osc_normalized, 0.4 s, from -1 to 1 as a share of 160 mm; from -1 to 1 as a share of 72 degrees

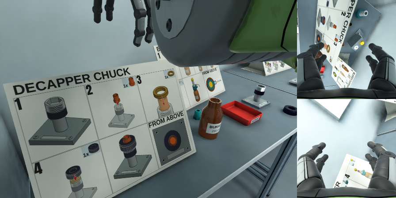R 573 -542 323, 77 -64 -6, -42 -42 -80, 105, tips 18 -60 147, 18 61 147, -18 61 147, -18 -61 147. L 476 93 362, 29 0 -96, 92 28 28, 112, tips 18 64 147, 18 -64 146, -18 -64 146, -18 64 146. Base. Camera 95 292 402, 71 -52 -46, -58 -82 3

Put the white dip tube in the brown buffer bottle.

[0.035, -0.001, -0.013, -0.079, 0.016, 0.076, -0.66, 0.000, 0.000, 0.000, 0.000, 0.000, 0.000, 0.000, 0.000, 0.000, 0.000, 0.000, 0.000, 0.069, 0.002, 0.014, -0.028, 0.011, 0.091, -0.78, 0.000, 0.000, 0.000, 0.000, 0.000, 0.000, 0.000, 0.000, 0.000, 0.000, 0.000, 0.000, 0.000, 0.000, 0.000]
